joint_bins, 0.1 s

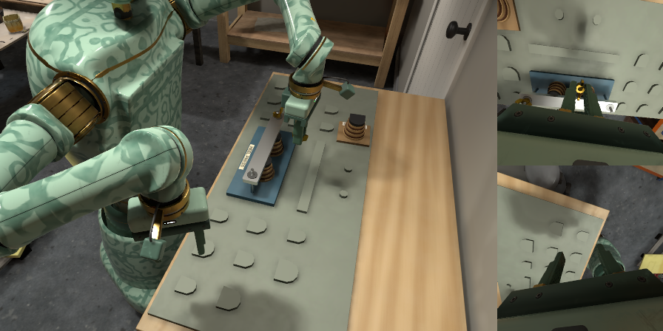R joints 141 81 -111 120 -122 128 -126, 398 -390 162, 0 0 -100, -87 -49 0, 60. L joints 130 2 -113 77 150 -93 87, 523 -20 143, 0 0 -100, -11 -99 0, 15. Torso joints 238. Base. Camera 612 -673 686, -22 68 -70, 95 31 0

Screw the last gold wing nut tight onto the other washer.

128 128 128 128 128 128 128 138 131 124 127 130 130 131 147 17 128 128 128 128
